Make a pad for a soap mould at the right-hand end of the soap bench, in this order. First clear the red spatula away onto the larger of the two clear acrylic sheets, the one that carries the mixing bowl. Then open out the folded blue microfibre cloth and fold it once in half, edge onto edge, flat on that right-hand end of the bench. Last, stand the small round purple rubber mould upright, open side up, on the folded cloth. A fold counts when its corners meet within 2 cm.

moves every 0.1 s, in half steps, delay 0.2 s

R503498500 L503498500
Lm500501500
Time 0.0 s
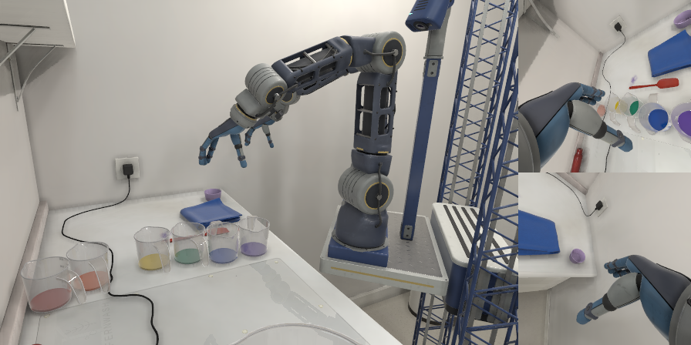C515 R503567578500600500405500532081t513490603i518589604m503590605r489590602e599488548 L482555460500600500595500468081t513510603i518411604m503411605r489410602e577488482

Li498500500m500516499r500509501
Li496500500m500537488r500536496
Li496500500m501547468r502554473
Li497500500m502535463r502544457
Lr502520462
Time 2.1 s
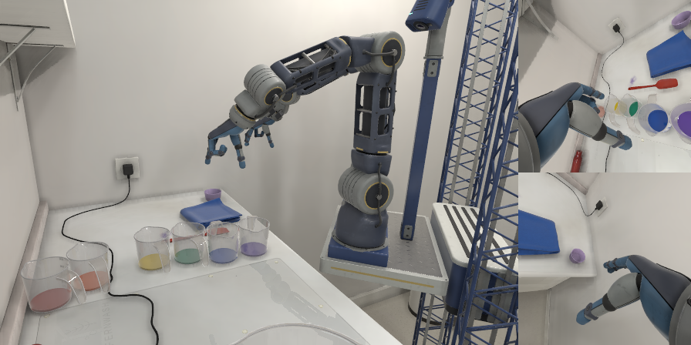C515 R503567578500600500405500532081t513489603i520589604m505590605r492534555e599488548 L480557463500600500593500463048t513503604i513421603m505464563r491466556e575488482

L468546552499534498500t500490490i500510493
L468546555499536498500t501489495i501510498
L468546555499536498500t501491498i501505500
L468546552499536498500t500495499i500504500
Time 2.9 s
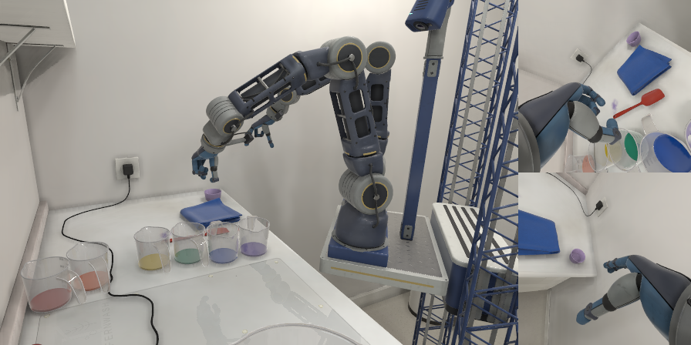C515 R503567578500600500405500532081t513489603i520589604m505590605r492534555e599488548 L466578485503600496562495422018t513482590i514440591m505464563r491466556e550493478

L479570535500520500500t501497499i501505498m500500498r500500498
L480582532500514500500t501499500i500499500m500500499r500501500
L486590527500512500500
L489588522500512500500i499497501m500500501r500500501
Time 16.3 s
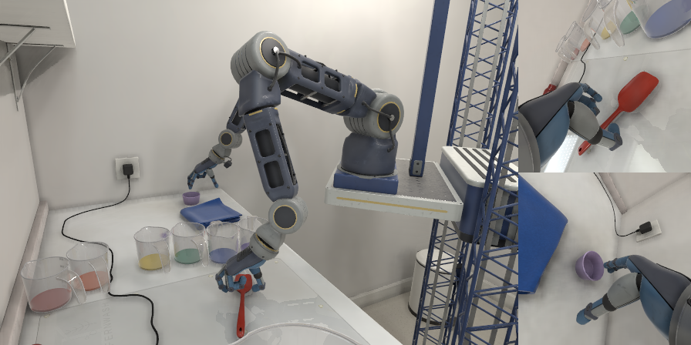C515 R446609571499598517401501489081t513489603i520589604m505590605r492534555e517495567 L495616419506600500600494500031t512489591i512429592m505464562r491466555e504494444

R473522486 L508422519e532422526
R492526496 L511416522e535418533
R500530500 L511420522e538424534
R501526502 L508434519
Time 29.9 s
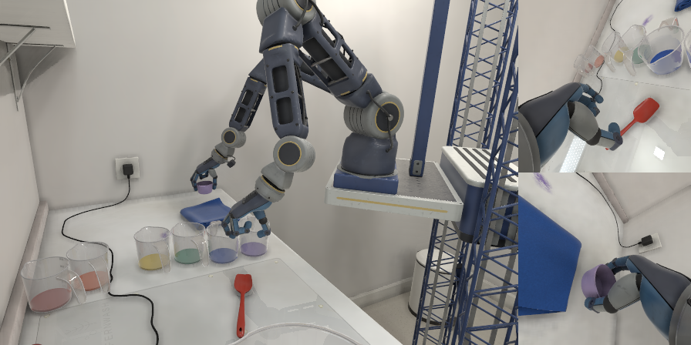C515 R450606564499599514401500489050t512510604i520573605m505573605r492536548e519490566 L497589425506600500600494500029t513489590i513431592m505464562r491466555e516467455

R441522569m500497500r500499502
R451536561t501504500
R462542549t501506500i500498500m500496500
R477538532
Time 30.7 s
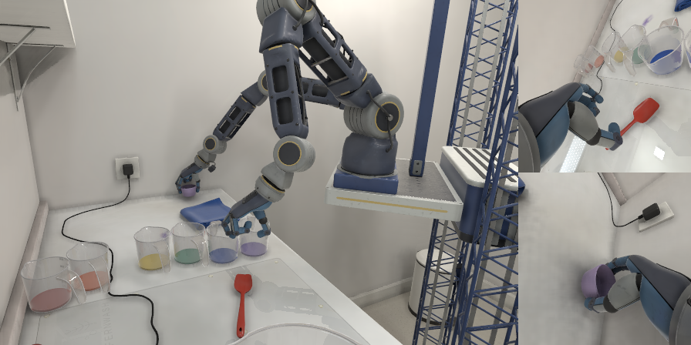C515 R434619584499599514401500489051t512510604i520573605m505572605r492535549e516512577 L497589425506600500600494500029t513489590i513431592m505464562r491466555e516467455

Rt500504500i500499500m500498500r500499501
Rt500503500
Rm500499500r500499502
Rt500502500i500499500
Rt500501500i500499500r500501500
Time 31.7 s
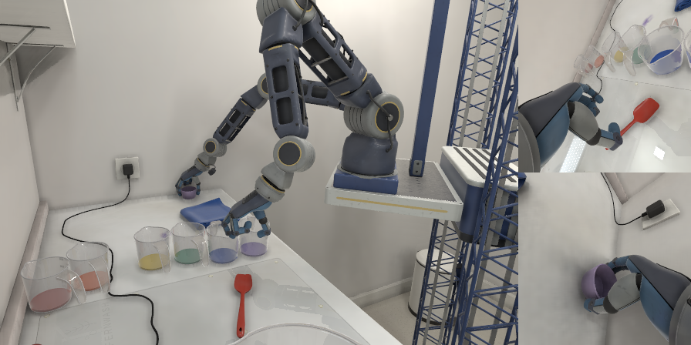C515 R434620584498599514401500489057t512506604i520576605m505576605r492535550e515514578 L497589425506600500600494500029t513489590i513431592m505464562r491466555e516467455

Ri500506499r500499504
Ri500502500r500499503
hold
Rr500500501
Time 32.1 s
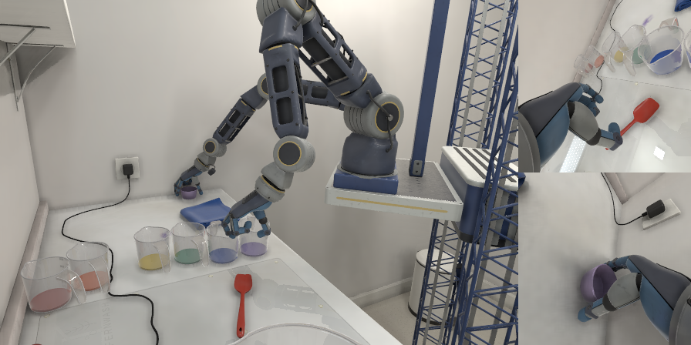C515 R434620584498599514401500489081t512492604i520586605m505586606r492534554e515514577 L497589425506600500600494500029t513489590i513431592m505464562r491466555e516467455

hold
hold
R503498500
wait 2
R503494500
R503474500
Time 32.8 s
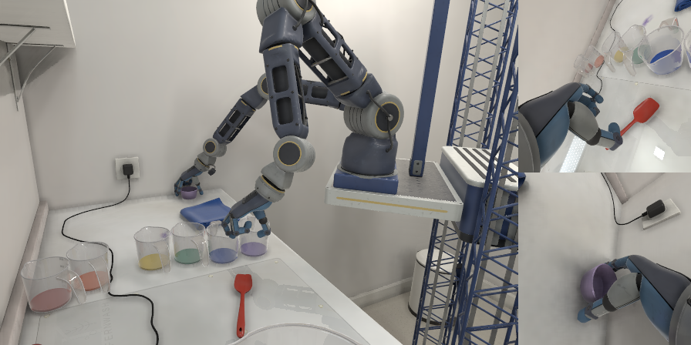C515 R434620584498599514401500489081t512492604i520586605m505586606r492534555e515514578 L497589425506600500600494500029t513489590i513431592m505464562r491466555e516467455

R503452497
R510432490
R519428479
R524442475
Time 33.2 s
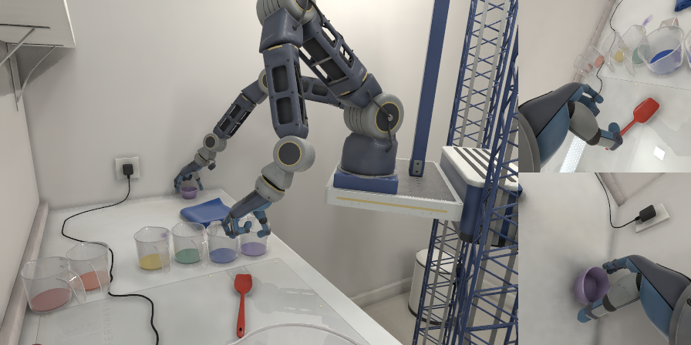C515 R434611583498599514401500489081t512492604i520586605m505586606r492534555e517505577 L497589425506600500600494500029t513489590i513431592m505464562r491466555e516467455

R524464475
R516482485
hold
hold
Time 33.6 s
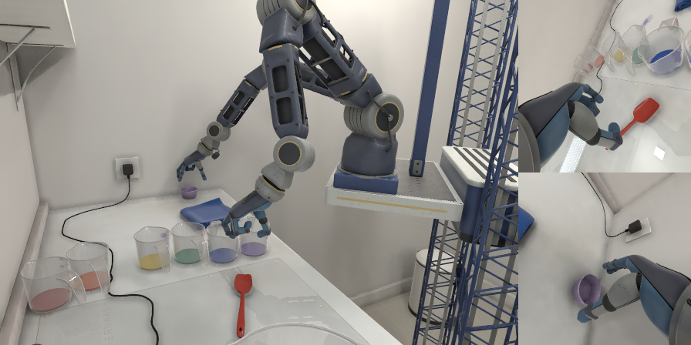C515 R438602578498599514401500489081t512492604i520586605m505586606r492534555e519495573 L497589425506600500600494500029t513489590i513431592m505464562r491466555e516467455

hold
R514498486498502501500t500514501i500489500m500489500
R530496470495504504500
R544496453495506507500t500512500i500491499m500489500e512472498
R554496446494508508500t500508499i500491499m500488499
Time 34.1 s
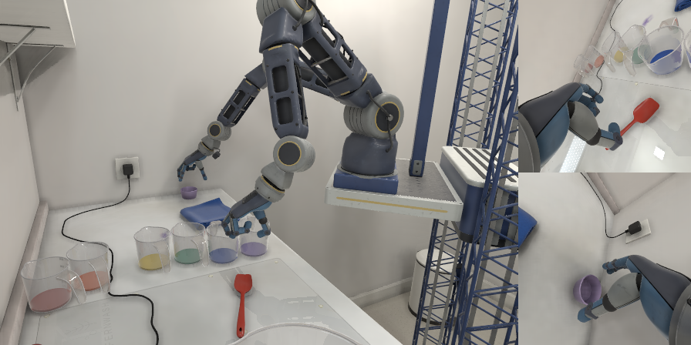C515 R440603576498599513401499490069t512499605i520579606m505581606r492534555e520493573 L497589425506600500600494500029t513489590i513431592m505464562r491466555e516467455

R559496439492510506500t500510500i500488500m500488500
R559496439492510506500t500512500i500487500m500488500
R559496439494508508500t500511500i500489500m500490500
R560498438494508508500t500503500i500499500m500498500
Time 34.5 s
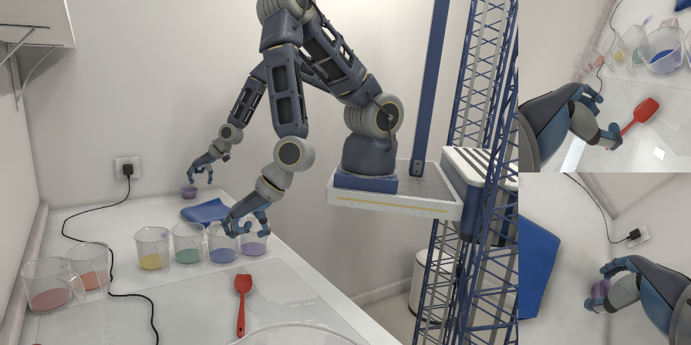C515 R453602562492599508400493497038t512514605i520564605m505564605r492534555e522487571 L497589425506600500600494500029t513489590i513431592m505464562r491466555e516467455

R560498438492510509500t500502500i500497500m500496500
R559500439492510509500t500502500m500498500
R551504445494508505500t501507499i499495500m500496499r500500499
R544506453495506504500t500503500i500499500m500499500r500500501e493508488
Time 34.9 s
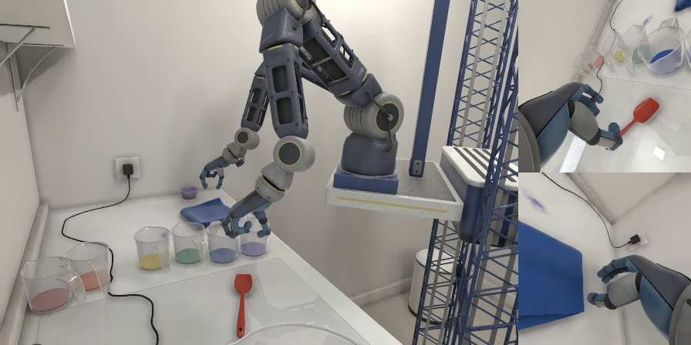C515 R464602550487599503401487504029t512518605i520560605m505559605r492534555e522484568 L497589425506600500600494500029t513489590i513431592m505464562r491466555e516467455

R540508460498504504500
R536510462500504503500t500498500r500500501
R535510461500504503500t500499500
R535512464501502504500
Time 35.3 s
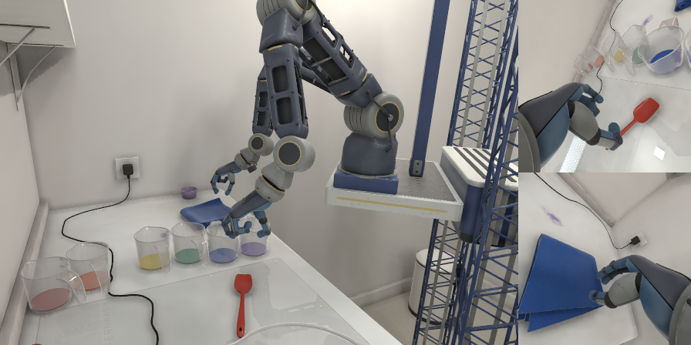C515 R473603540484599502402483509023t513522605i520558605m505558605r492534556e520486564 L497589425506600500600494500029t513489590i513431592m505464562r491466555e516467455

R536516465501502504500
R535516466500504503500
R530514470500504503500
R525510474
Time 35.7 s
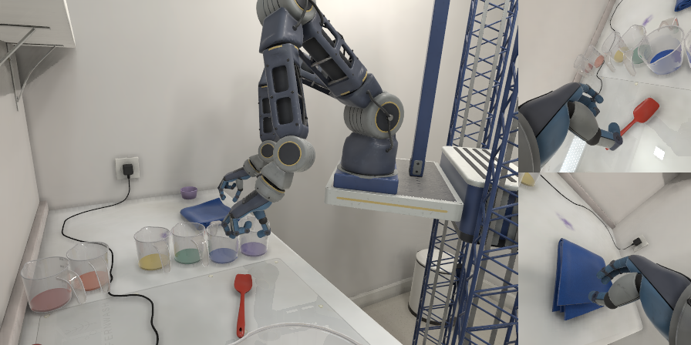C515 R481607531481598502403481512024t513521605i520558605m505558605r492534556e517491558 L497589425506600500600494500029t513489590i513431592m505464562r491466555e516467455

R516506485
R506500495501500502500
hold
hold
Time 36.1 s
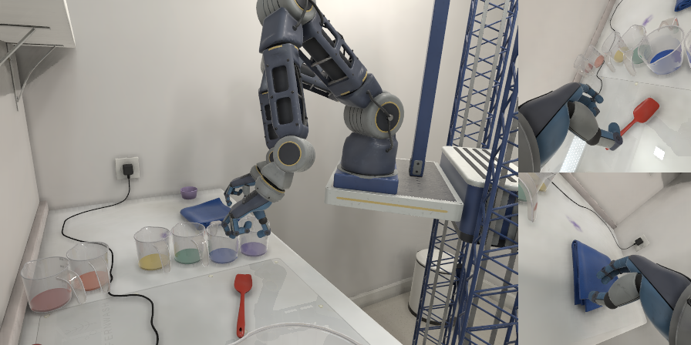C515 R484609527480598503403480512024t513521605i520558605m505558605r492534556e516493554 L497589425506600500600494500029t513489590i513431592m505464562r491466555e516467455

R502514499
R500530497
R500534497
R502528499
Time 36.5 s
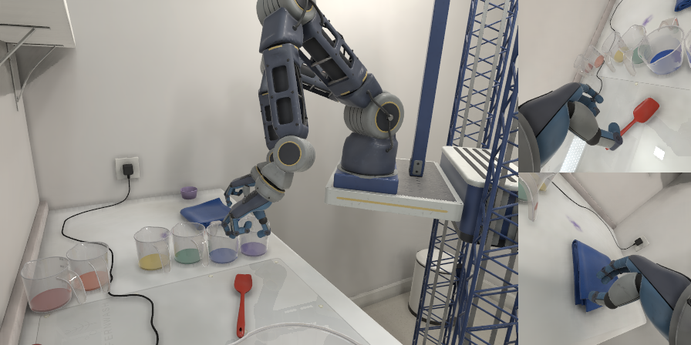C515 R484611527479598503403479512024t513521605i520558605m505558605r492534556e515497554 L497589425506600500600494500029t513489590i513431592m505464562r491466555e516467455

R502524499e491530505
R502522499
R503512500
hold
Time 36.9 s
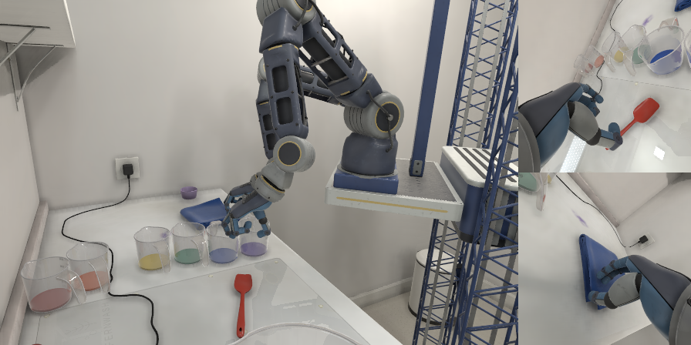C515 R484618526479598503403479512024t513521605i520558605m505558605r492534556e513503554 L497589425506600500600494500029t513489590i513431592m505464562r491466555e516467455

hold
hold
Rt500505500i500495500m500495500
hold
Rt500505500i500495500m500494500
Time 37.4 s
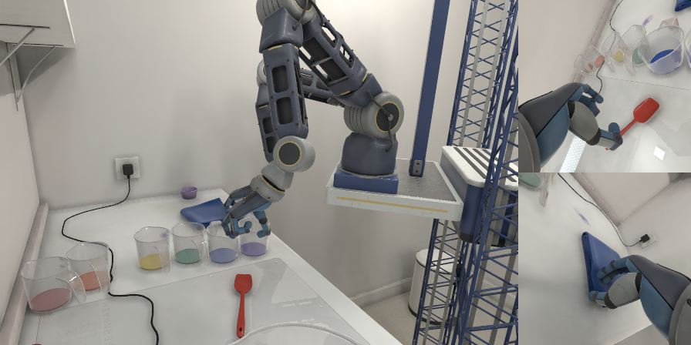C515 R484619526479598503403479512023t513522605i520557605m505557606r492534556e513504554 L497589425506600500600494500029t513489590i513431592m505464562r491466555e516467455

Rt500505500i500494500m500494500
Rt500505500m500494500
Rt500505500i500494500m500494500
Rt500505500i500494500m500493499
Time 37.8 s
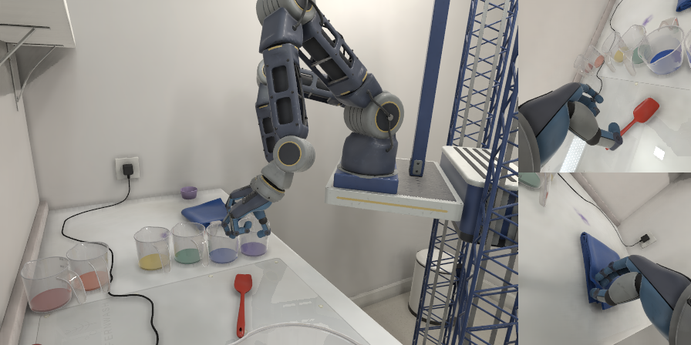C515 R484619526479598503403479512008t513529605i520550606m505550606r492534556e513503554 L497589425506600500600494500029t513489590i513431592m505464562r491466555e516467455

Rt500505500i500494500m500493499
Rt500506500i499493499m500493499
Rt500507499i499493498m500493499
Rt500506499
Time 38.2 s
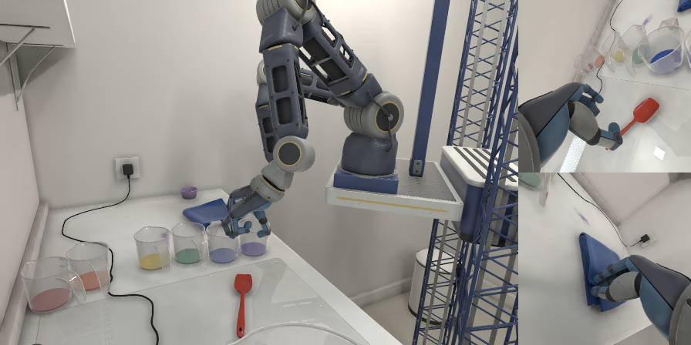C515 R484619526479598503403479512003t512530606i521545606m506546607r492534556e513503554 L497589425506600500600494500029t513489590i513431592m505464562r491466555e516467455

Rt501514496i498493498m499492496r500500499
Rt502523491i497490496m498489493r500500497
Rt503528488i496488495m498486492
Rt503528488
Rr500500498
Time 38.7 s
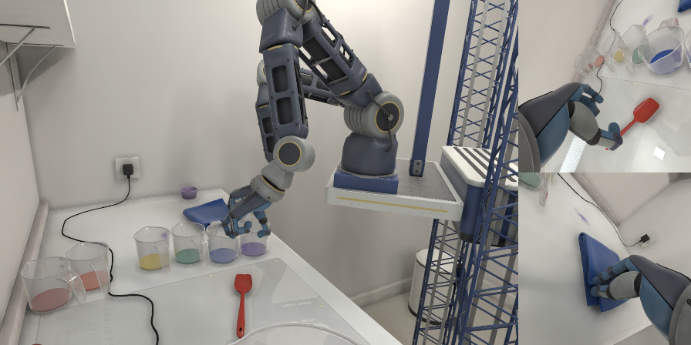C515 R484619526479598503403479512000t512531606i521541605m506545607r492534554e513503554 L497589425506600500600494500029t513489590i513431592m505464562r491466555e516467455

Rr500500498
Rr500500498
Rr500500498
R498490501r500500498
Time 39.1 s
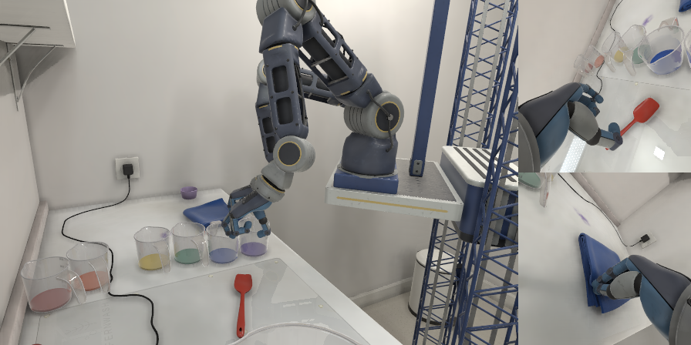C515 R484619526479598503403479512000t511535605i519536603m503544607r492534551e513503554 L497589425506600500600494500029t513489590i513431592m505464562r491466555e516467455

R496476501r500500498
R493462501r500501498
R491450502
R493450501r500501499
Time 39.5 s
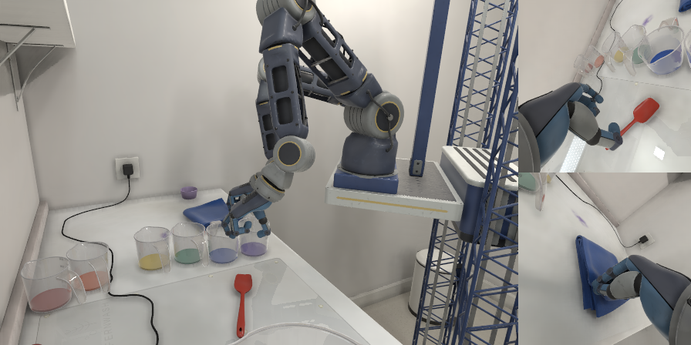C515 R483614527479598503403479512000t511535605i519536603m502544607r492534549e514499554 L497589425506600500600494500029t513489590i513431592m505464562r491466555e516467455

R494460499r500501499
R496474501
R500488500r500501499
hold
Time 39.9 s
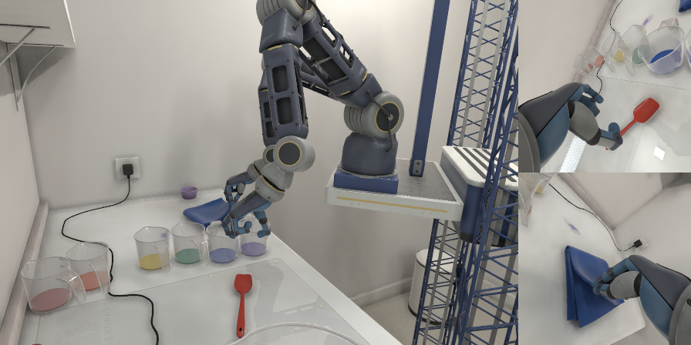C515 R481606527479598503403479512000t511535605i519536603m502544607r492535548e517490554 L497589425506600500600494500029t513489590i513431592m505464562r491466555e516467455

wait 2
Lt500501501i500500501m500500501
Lt501504506i500495507m499499510
Lt502510511i502487512m499488529
Lt499516511i505483510m499469539
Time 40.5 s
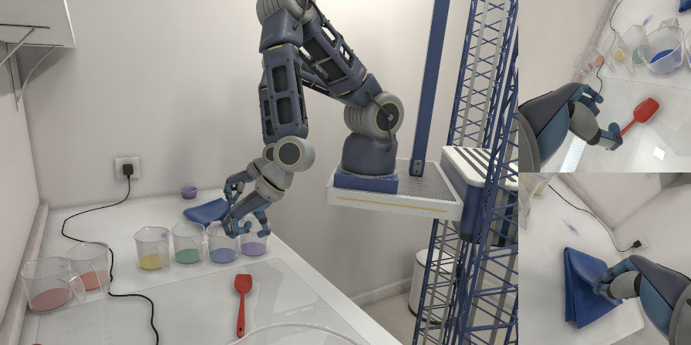C515 R481606527479598503403479512000t511535605i519536603m502544607r492536547e517490554 L497589425506600500600494500031t513491592i513430594m505464565r491466555e516467455

Lt500517507i504488505m501452531
Lt499510502i505496502m501463515
Li503498500m501477502
Lt499502500m500489499
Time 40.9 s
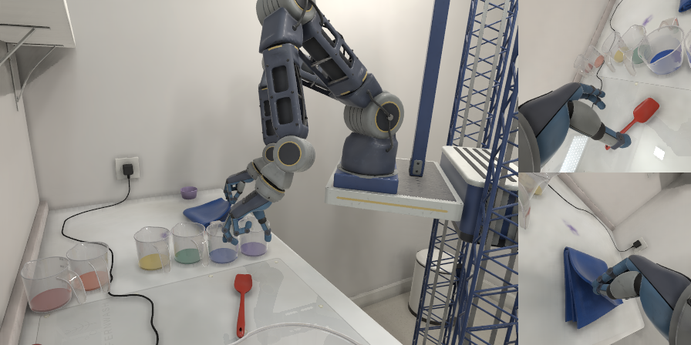C515 R481606527479598503403479512000t511535605i519536603m502544607r492536547e517490554 L497589425506600500600494500079t514509604i518412604m505421606r491466555e516467455

hold
Li500499500m500497500
hold
hold
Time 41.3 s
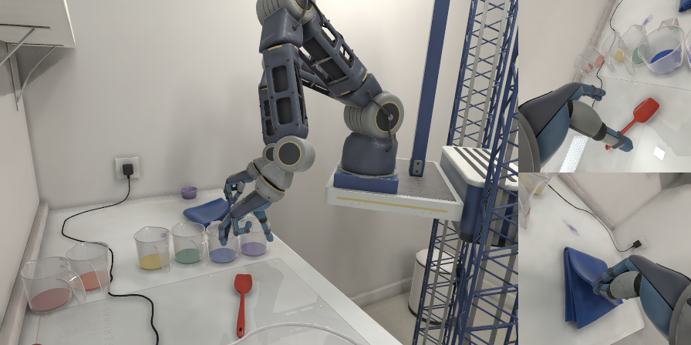C515 R481606527479598503403479512000t511535605i519536603m502544607r492536547e517490554 L497589425506600500600494500081t513510603i520411604m505410605r491466555e516467455

hold
R494480502 L496492508496508493500t500489501i500506501m500507500
R484460503 L490488516492516484500t500484501i500512501m500512500
R481450502 L487484521489518478500t500485501i500513501m500512500
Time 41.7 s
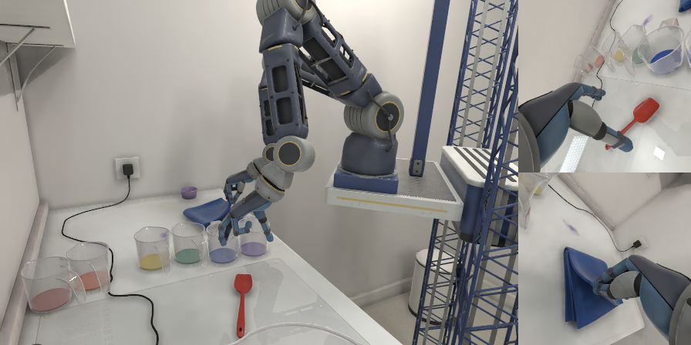C515 R480604527479598503403479512000t511535605i519536603m502544607r492536547e518488554 L497589426509600499600491498081t513508604i520413605m505412605r491466555e516467456

R480446504 L486484524488520476500t500490500i500511500m500512500
R477444503e528454508 L485484523487522475500i500503500m500505500
R477444503 L485484523487524475500i500503500m500505500
R477442503 L483484524487524475500i500499500m500501500
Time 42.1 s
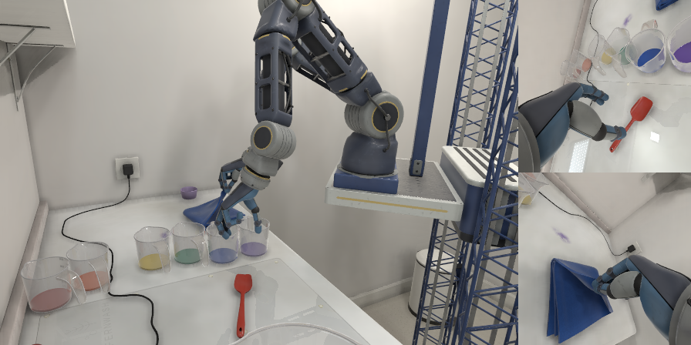C515 R474592528479598503403479512000t511536605i519536603m502545607r492536547e524478555 L494586431527595486594470482053t513492605i519427606m505427605r491466555e517462466

R477442503 L485484525487522475500t500495500i500501500m500502500
R477444503 L484486528487522475500t500499500i500503500m500502500
R474444503 L484488531487522475500t500497500i500501500
R474444503 L484490534488522476500t500492499i500504500m500505499r500500498
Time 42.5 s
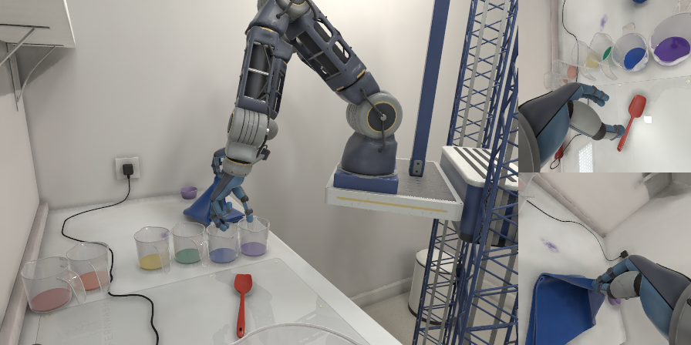C515 R470581528479598503403479512000t511536605i519536603m502545607r492536547e531469554 L490583436540588473584453472048t513489605i519428606m505429605r491466555e515462478

R474444503 L484490537488522479500t500502500i500502500m500501500r500500501
R467434504 L483490545486524493500r500500501
R460424505500498503500 L480490555488526510500
R455418506e532472495 L478490565490526519500
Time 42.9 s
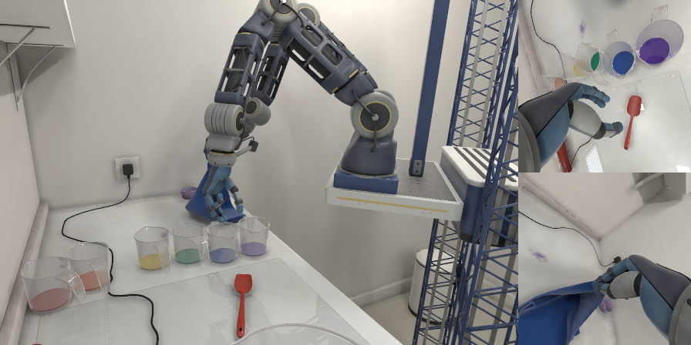C515 R462568529479598503403479512000t511536605i519536603m502545607r492536547e537461552 L486580444544579457571440464045t513489604i519431606m505431605r491466555e512466495

R449416508500498503500 L474494573491526520500
R447416507500496503500 L472496577490528519500
R448416506500496503500 L472498577488528520500
R448418506500496503500t504522490 L475500577490528519500
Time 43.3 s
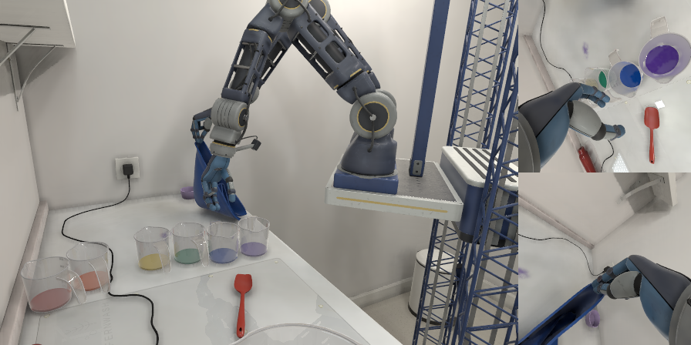C515 R450548531477597502403477510000t511536605i519536603m502545607r492536547e544456549 L479579461519579442570448452048t513491605i519431606m505431605r491466556e520459497

R448416503501496504500e506496498 L476496574491528520500
R450418505501496504500e496502527 L475496577491528520500
R454424510 L475498580491528520500e492506499
R464440506501498502500 L479500585496526524500
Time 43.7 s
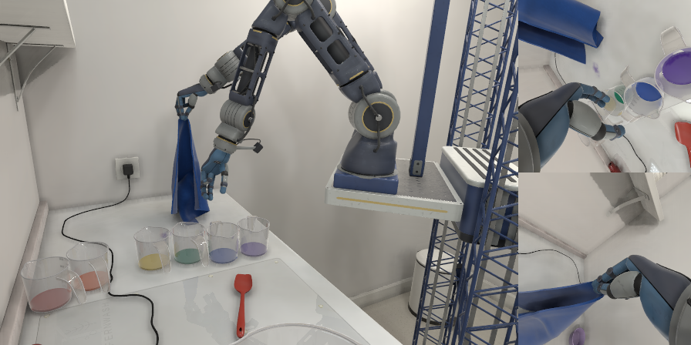C515 R439532532475597502404475507000t511536605i519536603m502545607r492536547e546454549 L473579475498576435567453443048t513491605i519431606m505431605r491466556e522456487

R477456503 L482500585502524527500
R486466501 L486502584506522526500
R487474503 L487504585509522526500
R490480500 L487504585510522528500
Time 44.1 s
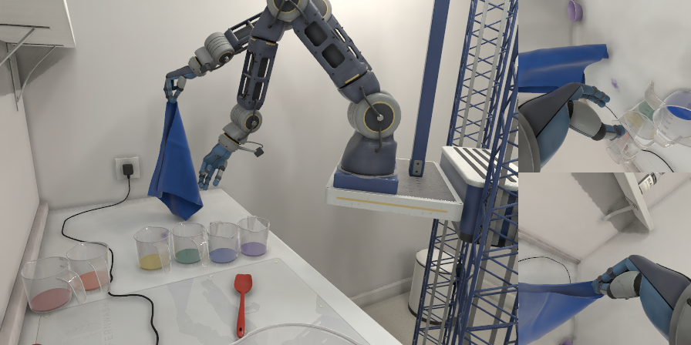C515 R432521533474597502404474506000t511536605i519536603m502545607r492536547e544456554 L467580496469573439563467429048t513491605i519431606m505431605r491466556e519459488

R491482502 L490502586508522529500
R493480501498498501500 L493504586508522529500e466538518
R494482502 L490504586510522528500e464542519
R493482501 L490504583509522526500e465544526
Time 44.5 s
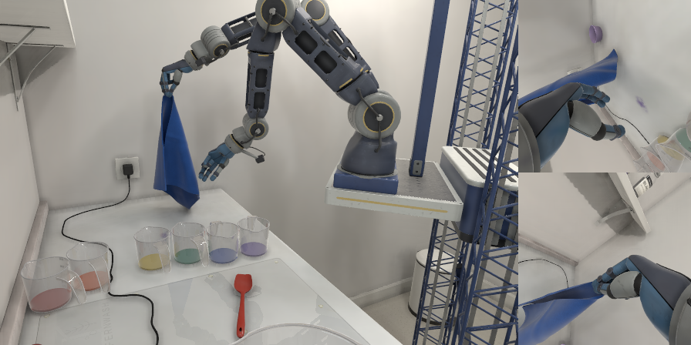C515 R430517533474597501404474506000t511536605i519536603m502545607r492536547e542457556 L463581516444567451555485418048t513491605i519431606m505431605r491466556e512465491

R494484499 L492504579507520525500e468544531
R497486500 L493504560506516521500
R499490498 L495502538504510515500
R500494500 L500500518504506507500
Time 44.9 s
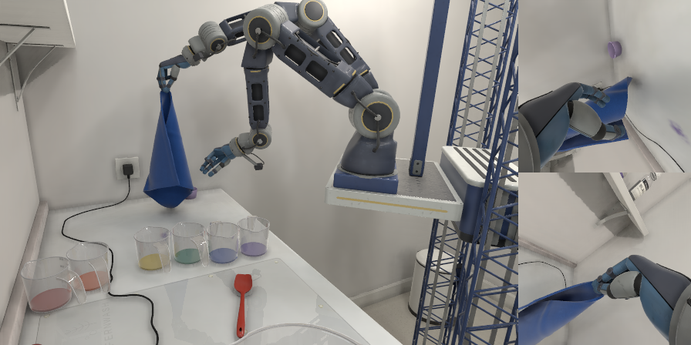C515 R428515533474597501404474506000t511536605i519536603m502545607r492536547e542458557 L460581531428559463545499411048t513491605i519431606m505431605r491466556e506474497

L502500506501502502500
hold
L502496499
hold
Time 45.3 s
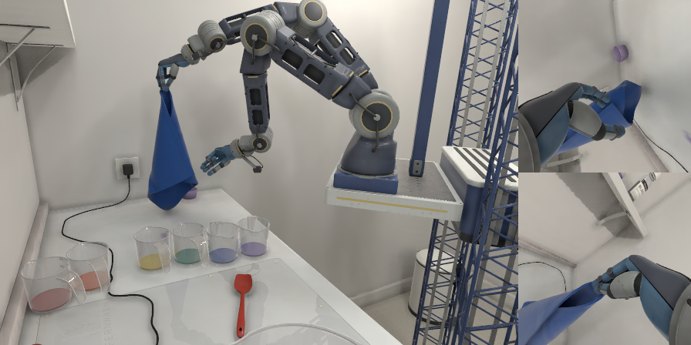C515 R428515533474597501404474506000t511536605i519536603m502545607r492536547e541458557 L460582533426558464544500410048t513491605i519431606m505431605r491466556e505476499

L502498499
hold
hold
hold
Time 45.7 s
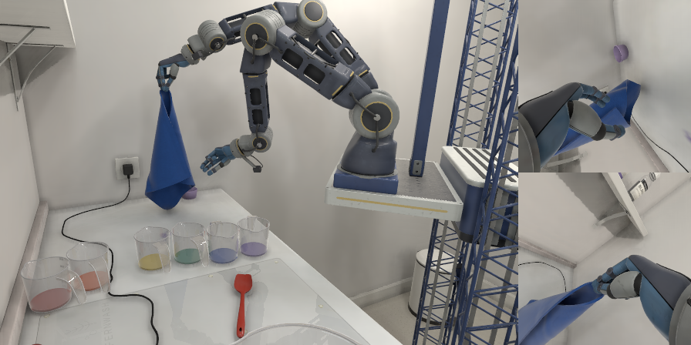C515 R428515533474597501404474506000t511536605i519536603m502545607r492536547e541458557 L460582533427558464544500410048t513491605i519431606m505431605r491466556e505476498

hold
hold
hold
hold
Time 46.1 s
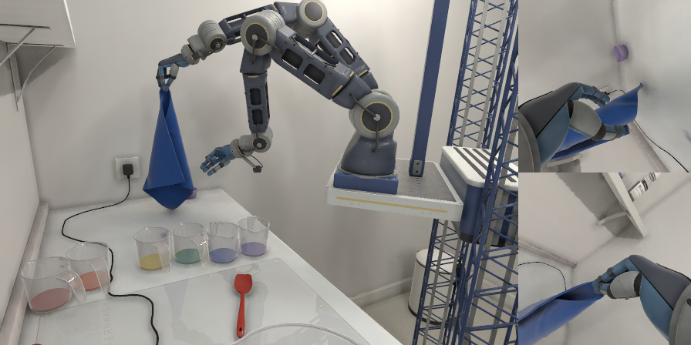C515 R428515533474597501404474506000t511536605i519536603m502545607r492536547e541458557 L460582533427558464544500410048t513491605i519431606m505431605r491466556e505476498

hold
hold
hold
hold
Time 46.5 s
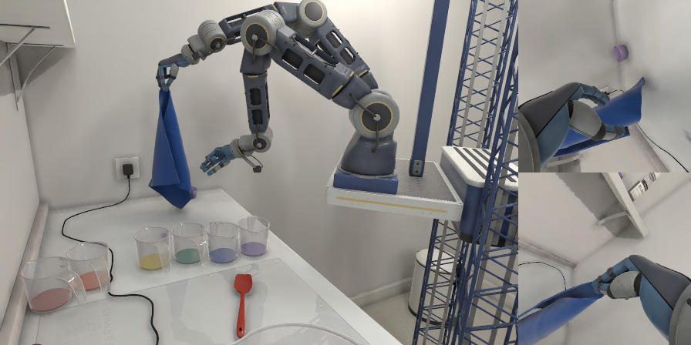C515 R428515533474597501404474506000t511536605i519536603m502545607r492536547e541458557 L460582533427558464544500410048t513491605i519431606m505431605r491466556e505476498

hold
hold
hold
hold
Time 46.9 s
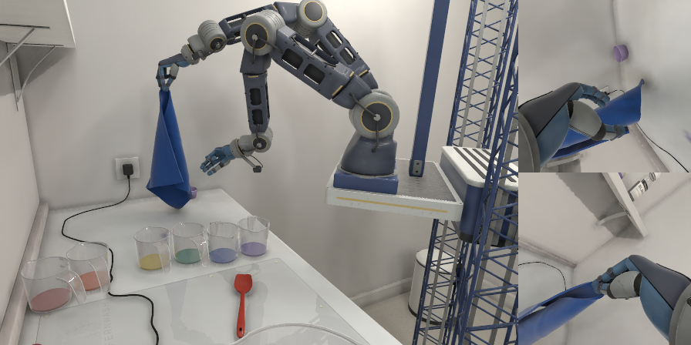C515 R428515533474597501404474506000t511536605i519536603m502545607r492536547e541458557 L460582533427558464544500410048t513491605i519431606m505431605r491466556e505476498

hold
hold
hold
hold
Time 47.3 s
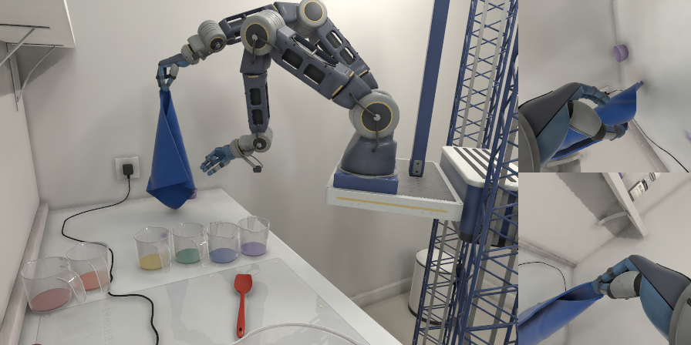C515 R428515533474597501404474506000t511536605i519536603m502545607r492536547e541458557 L460582533427558464544500410048t513491605i519431606m505431605r491466556e505476498

hold
hold
hold
hold
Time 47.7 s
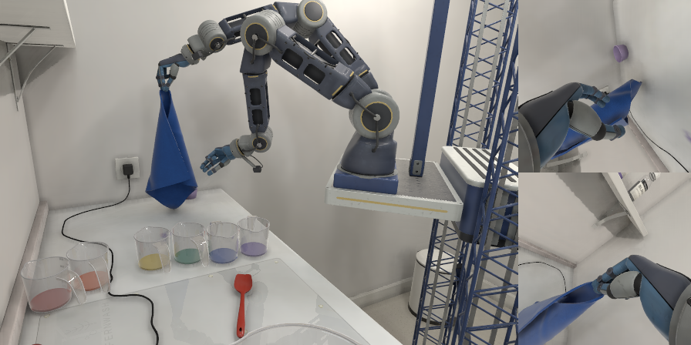C515 R428515533474597501404474506000t511536605i519536603m502545607r492536547e541458557 L460582533427558464544500410048t513491605i519431606m505431605r491466556e505476498

hold
hold
hold
hold
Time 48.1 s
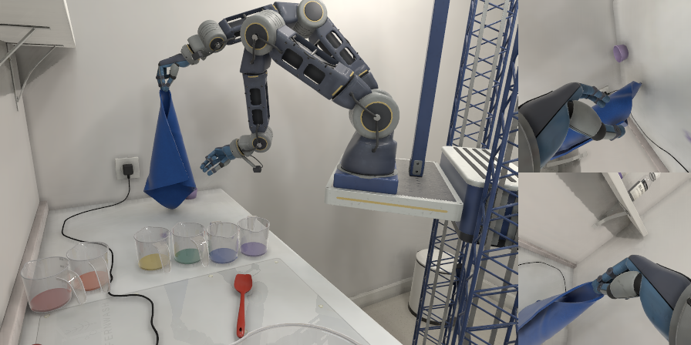C515 R428515533474597501404474506000t511536605i519536603m502545607r492536547e541458557 L460582533427558464544500410048t513491605i519431606m505431605r491466556e505476498

hold
hold
hold
hold
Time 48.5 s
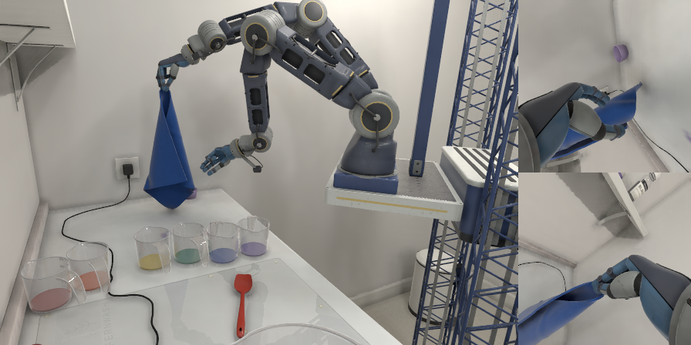C515 R428515533474597501404474506000t511536605i519536603m502545607r492536547e541458557 L460582533427558464544500410048t513491605i519431606m505431605r491466556e505476498

hold
hold
hold
hold
